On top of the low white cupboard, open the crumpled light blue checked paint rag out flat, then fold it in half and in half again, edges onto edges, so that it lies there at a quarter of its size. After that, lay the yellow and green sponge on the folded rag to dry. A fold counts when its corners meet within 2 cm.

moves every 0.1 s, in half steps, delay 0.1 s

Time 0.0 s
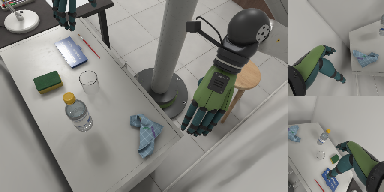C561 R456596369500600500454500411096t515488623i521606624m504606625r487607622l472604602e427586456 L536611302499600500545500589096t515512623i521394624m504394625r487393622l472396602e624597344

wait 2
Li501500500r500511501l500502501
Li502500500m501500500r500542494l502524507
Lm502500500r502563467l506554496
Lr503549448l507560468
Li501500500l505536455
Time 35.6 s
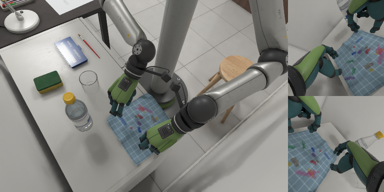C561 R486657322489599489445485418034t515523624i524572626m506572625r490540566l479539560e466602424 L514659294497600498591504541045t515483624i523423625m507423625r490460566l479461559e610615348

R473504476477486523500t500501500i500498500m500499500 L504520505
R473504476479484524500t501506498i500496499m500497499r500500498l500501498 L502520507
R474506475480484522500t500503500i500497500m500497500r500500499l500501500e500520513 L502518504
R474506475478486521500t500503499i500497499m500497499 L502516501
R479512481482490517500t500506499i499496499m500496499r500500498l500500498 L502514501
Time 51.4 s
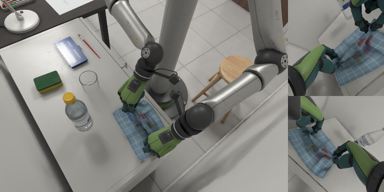C561 R496662326498600497439496421000t516544622i523556625m506556624r490543556l478542551e472606423 L516669293497600499591503541002t516458621i523440623m506441623r490460561l479461555e609617350

Lt500497499i500502500l500499498
L503506502m500502500r500499497l500499498
L503494502i500502500l500499498
L503478502
L500464500t500497499m500502500r499499499l500499499
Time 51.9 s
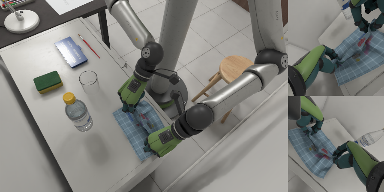C561 R496662326498600497439496421000t516544622i523556625m506556624r490543556l478542551e472606423 L516668293498600499591502541000t516456621i523442623m506443623r490459557l479459552e609617350

L500462500i499502500
L498476499t500496499r499498499
Li499503499m500502499
Li500503499
Lt500495499m500503499
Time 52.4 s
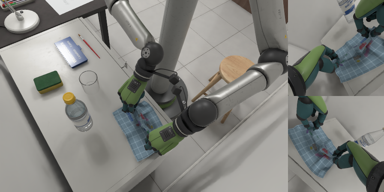C561 R496662326498600497439496421000t516544622i523556625m506556624r490543556l478542551e472606423 L516662293498600499591502541000t516456621i523442624m506444623r489457556l478458551e610615348

hold
Li499504499
Lt500495498
Lm499504499
Li500505499
Lt500494498
L500508500500500497500
L500526500503500492500
L498532499503500492500t500495498i499503499
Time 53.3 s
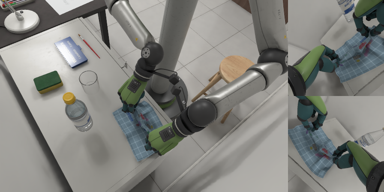C561 R496662326498600497439496421000t516544622i523556625m506556624r490543556l478542551e472606423 L516663293499600499591501541000t516456622i524443625m506445624r489457556l478458551e610615348

L497518498t500504501i500497500m501496500r500502504l500501501
L495502496501500498500t499516502i500490501m501488501r501504505l501501504
L492496497t499520502i500487501m501486501r500502508l501502505
L491494495m500490501r500501506
L494494495r500499504
